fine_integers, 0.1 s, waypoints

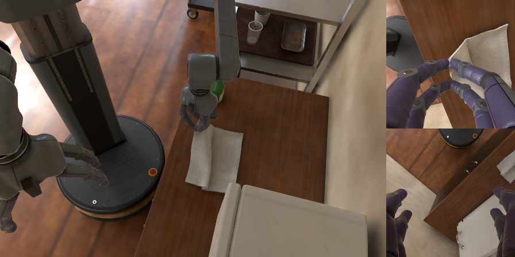R 560 -139 444, 0 0 -100, 0 100 0, 151, tips 22 -87 176, 22 87 176, -22 87 176, -22 -87 176. L 385 292 106, 1 0 -100, 88 47 1, 0, tips 23 7 176, 22 -11 176, -22 -7 176, -22 6 176. Camera 856 -35 1024, -43 28 -86, 51 86 3
56031,-13947,44414,0,-31414,8,15130,2211,-8741,17600,2211,8721,17606,-2211,8721,17606,-2211,-8721,17606,38538,29181,10594,16191,26857,102,0,2309,668,17648,2211,-1064,17603,-2211,-653,17623,-2211,609,17646

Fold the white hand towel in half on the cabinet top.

56129,-13922,44393,-1,-31416,5,15130,2211,-8739,17601,2211,8718,17607,-2211,8718,17607,-2211,-8718,17607,36010,27257,7702,19128,24865,-64,0,2200,-1811,16295,2211,2201,15763,-2211,2552,15658,-2211,-2594,15742
